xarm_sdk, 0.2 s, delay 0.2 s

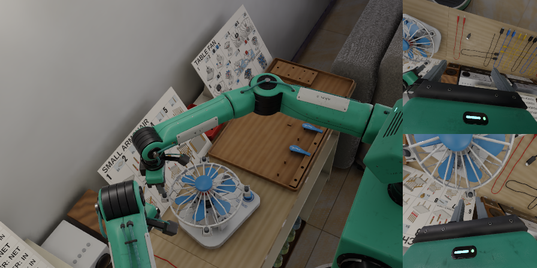R 684 84 242, 0 -1 -100, -50 87 -1, 27. L 537 335 428, 0 0 -100, 0 100 0, 110. Base. Camera 140 598 1322, 37 -53 -76, -87 -47 -10
right.set_servo_cartesian([684.1, 84.3, 242.0, -179.6, -0.1, -150.1])
right.set_gripper_position(211)
left.set_servo_cartesian([536.8, 335.2, 428.1, -179.9, -0.1, -180.0])
left.set_gripper_position(850)
base.move(0.0, 0.0, 0.0)

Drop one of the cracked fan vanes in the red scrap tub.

right.set_servo_cartesian([668.4, 33.3, 283.2, -180.4, 0.2, -152.4])
left.set_servo_cartesian([536.8, 335.3, 428.1, -179.9, -0.1, -180.0])
base.move(0.0, 0.1, 0.0)
